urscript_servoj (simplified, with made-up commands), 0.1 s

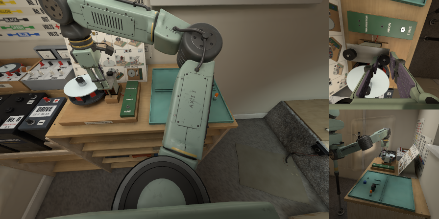R joints 25 115 -76 97 117 -100 -20, 639 231 153, 0 0 -100, -99 -13 0, 28. Torso joints 563. Base. Head -3 52. Camera 231 -5 466, 62 -4 -78, -6 -100 0
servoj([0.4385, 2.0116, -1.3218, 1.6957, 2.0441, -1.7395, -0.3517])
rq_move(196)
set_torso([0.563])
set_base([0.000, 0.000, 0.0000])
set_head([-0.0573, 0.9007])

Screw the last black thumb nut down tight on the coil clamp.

servoj([0.4387, 2.0121, -1.3272, 1.6960, 2.0434, -1.7354, 0.1433])
rq_move(218)
set_torso([0.564])
set_head([-0.0546, 0.8987])
